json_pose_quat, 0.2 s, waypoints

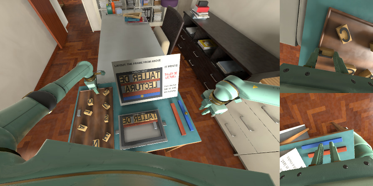R 399 -301 131, 0 0 -100, -96 -29 0, 18. L 524 386 34, 0 0 -100, -93 -37 0, 41. Base. Camera 114 10 654, 56 8 -83, 13 -99 0
{"right": {"position": [0.399, -0.301, 0.131], "rotation": [0.000, -0.805, 0.594, -0.001], "gripper": 0.018}, "left": {"position": [0.524, 0.386, 0.034], "rotation": [0.001, 0.828, -0.561, -0.002], "gripper": 0.041}, "base": [0.000, 0.000, 0.000]}

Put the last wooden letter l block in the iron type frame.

{"left": {"rotation": [0.000, 0.828, -0.561, -0.001], "gripper": 0.002}}
